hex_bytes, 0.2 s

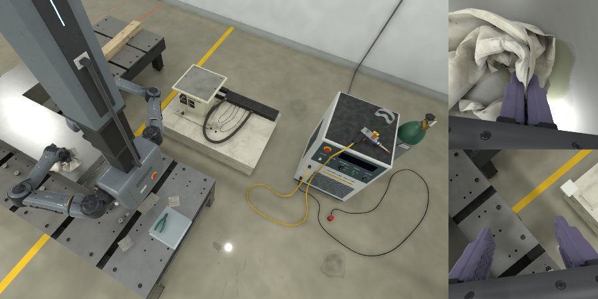R -767 1400 1305, -29 85 45, 84 0 54, 75. L -978 1492 822, -36 84 41, 75 0 67, 7. Base. Camera 1944, 5 85 52, 100 -6 0

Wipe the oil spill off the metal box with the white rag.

80080080080080080034780B9A8808800800800F4F800800800
